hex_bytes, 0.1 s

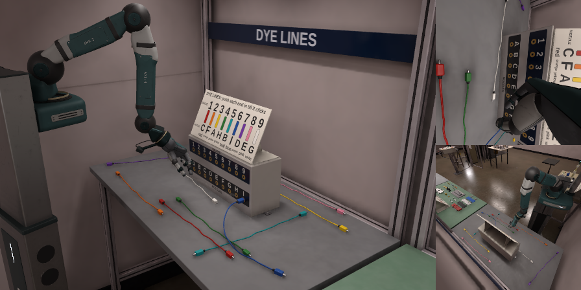R -122 595 1377, 44 73 -52, 55 24 80, 13, tips 15 27 125, 16 67 125, 6 43 74. Base. Camera 737, 0 34 94, 100 1 0

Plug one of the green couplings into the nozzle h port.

89A7ED7FD80A8E992BDD8800800800800800800800800800800800800
